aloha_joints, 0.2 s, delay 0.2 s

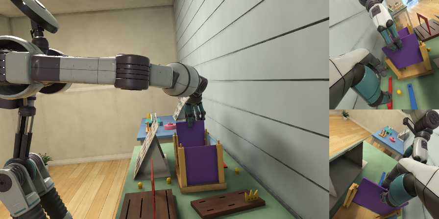R joints 97 19 -93 75 113 -52 -44, 733 138 1012, -3 5 -100, 0 100 5, 0, tips 21 48 153, 30 67 154, 6 68 154. L joints 113 47 -125 71 -23 47 97, 795 296 1004, 4 -13 -99, -30 94 -14, 44, tips 21 -25 153, 29 -90 154, 6 -90 154. Torso joints 537. Base. Camera 555 -1224 1252, 4 99 -11, 100 -5 -9
[1.974, 0.817, -2.188, 1.246, -0.406, 0.826, 1.698, 0.37, 0.021, -0.025, 0.153, 0.029, -0.090, 0.154, 0.006, -0.090, 0.154, 1.686, 0.332, -1.630, 1.309, 1.975, -0.909, -0.773, 0.00, 0.021, 0.048, 0.153, 0.030, 0.067, 0.154, 0.006, 0.068, 0.154, 0.537, 0.000, 0.000, 0.000]

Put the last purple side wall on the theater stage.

[1.973, 0.817, -2.188, 1.245, -0.406, 0.826, 1.698, 0.37, 0.021, -0.025, 0.153, 0.029, -0.089, 0.154, 0.006, -0.090, 0.154, 1.678, 0.329, -1.640, 1.301, 1.978, -0.897, -0.785, 0.00, 0.023, 0.060, 0.149, 0.029, 0.060, 0.152, 0.006, 0.064, 0.153, 0.537, 0.000, 0.000, 0.000]
